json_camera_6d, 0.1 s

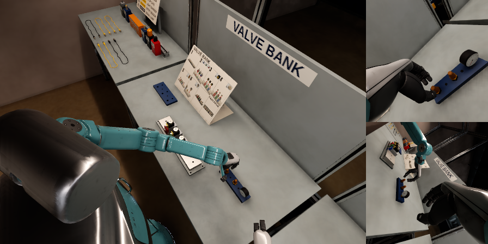R 273 396 711, 34 19 92, 1 -98 20, 30, tips 15 24 125, 24 69 125, 6 69 125. L 217 221 973, 0 61 79, -87 39 -30, 26, tips 15 -26 125, 24 -67 126, 6 -68 126. Base. Camera 977, 0 -61 -79
{"right": {"position": [0.273, 0.396, 0.711], "rotation": [-0.939, 0.061, 0.338, 0.009, -0.979, 0.203], "gripper": 0.030, "thumb": [0.015, 0.024, 0.125], "index": [0.024, 0.069, 0.125], "middle": [0.006, 0.069, 0.125]}, "left": {"position": [0.217, 0.221, 0.973], "rotation": [0.495, 0.690, -0.529, -0.869, 0.392, -0.303], "gripper": 0.026, "thumb": [0.015, -0.026, 0.125], "index": [0.024, -0.067, 0.126], "middle": [0.006, -0.068, 0.126]}, "base": [0.000, 0.000, 0.000]}

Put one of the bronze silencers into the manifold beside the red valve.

{"right": {"position": [0.273, 0.396, 0.711], "rotation": [-0.939, 0.061, 0.338, 0.009, -0.979, 0.203], "gripper": 0.030, "thumb": [0.015, 0.024, 0.124], "index": [0.024, 0.069, 0.126], "middle": [0.006, 0.069, 0.125]}, "left": {"position": [0.218, 0.227, 0.982], "rotation": [0.494, 0.690, -0.529, -0.869, 0.391, -0.302], "gripper": 0.026, "thumb": [0.016, -0.026, 0.125], "index": [0.024, -0.067, 0.126], "middle": [0.006, -0.068, 0.126]}, "base": [0.000, 0.000, 0.000]}
